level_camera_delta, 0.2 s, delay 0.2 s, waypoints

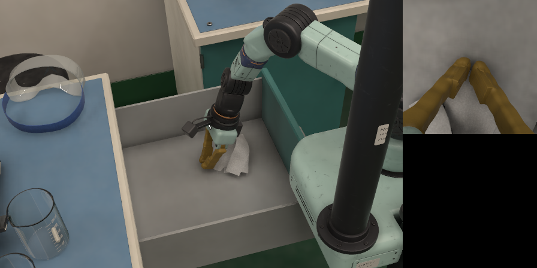R -51 873 781, -32 94 -10, -29 0 96, 2. Camera 889, -5 71 70, 100 7 0

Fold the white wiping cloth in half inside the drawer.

R491502508500513500504
